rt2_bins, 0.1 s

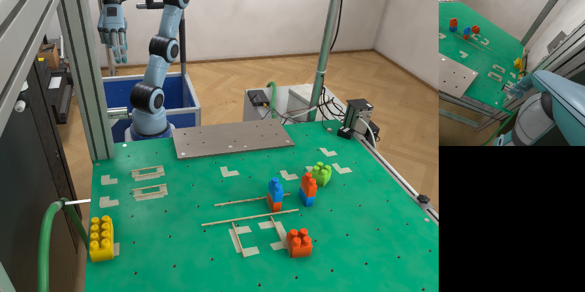R 473 -77 304, -1 4 -100, 99 -12 -1, 95, tips 18 0 148, 28 112 149, 7 112 149, -12 48 79, -25 46 71. Camera 1792 -42 815, -78 20 -59, 23 97 3

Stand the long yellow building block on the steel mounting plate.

0 134 136 127 127 129 123 41 128 128 128 128 128 128 128 128 128 128 128 128 128 128 128
